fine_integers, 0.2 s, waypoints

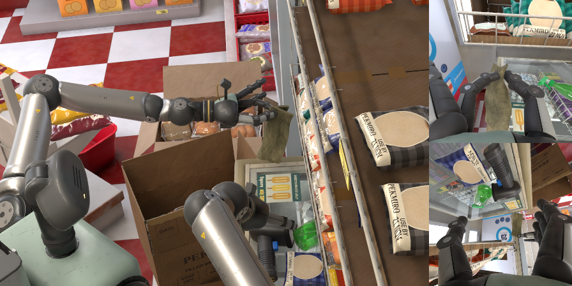R 413 -217 1007, 57 23 -79, -38 93 0, 122, tips 0 -71 145, 23 69 147, 0 69 147, -23 69 147. L 736 35 1004, 69 -72 -9, -72 -69 -3, 3, tips 0 14 146, 23 -105 127, 0 -7 144, -23 -104 128. Camera -379 -1018 2109, 52 60 -61, 69 -71 -11
41335,-21691,100730,-4822,24346,1604,12240,0,-7088,14504,2303,6904,14678,0,6922,14671,-2303,6914,14677,73561,3525,100423,18393,-8168,16973,275,0,1394,14645,2303,-10526,12664,0,-650,14369,-2303,-10360,12821

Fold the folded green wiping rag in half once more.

41323,-21703,100730,-4822,24347,1606,12178,0,-7077,14511,2303,6895,14685,0,6914,14678,-2303,6906,14685,76128,5587,100333,18363,-7961,16864,0,0,922,14477,2303,-10578,12604,0,-18,14061,-2303,-10390,12844
